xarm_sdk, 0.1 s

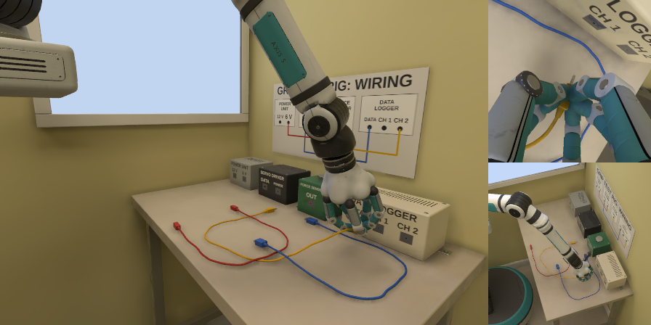R 622 -410 71, 39 -15 -91, -39 -92 -2, 5, tips 0 -10 141, 9 -3 141, 5 7 140, -5 13 143, -13 -10 142. Camera 100 -670 315, 61 77 -20, 79 -62 1
arm.set_servo_cartesian([622.3, -409.7, 71.2, -178.8, -24.4, -23.5])
arm.set_gripper_position(27)
arm.move_thumb(0.0, -9.7, 141.1)
arm.move_index(8.8, -3.2, 140.6)
arm.move_middle(4.7, 6.8, 140.1)
arm.move_ring(-4.7, 12.6, 142.7)
arm.move_little(-13.1, -9.5, 142.1)

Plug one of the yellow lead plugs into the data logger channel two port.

arm.set_servo_cartesian([624.3, -430.0, 68.2, -171.8, -27.4, -26.0])
arm.set_gripper_position(0)
arm.move_thumb(0.0, -3.4, 137.0)
arm.move_index(-2.5, 0.9, 133.2)
arm.move_middle(-1.4, -2.3, 133.0)
arm.move_ring(1.5, -2.6, 132.5)
arm.move_little(-1.8, 0.4, 133.9)
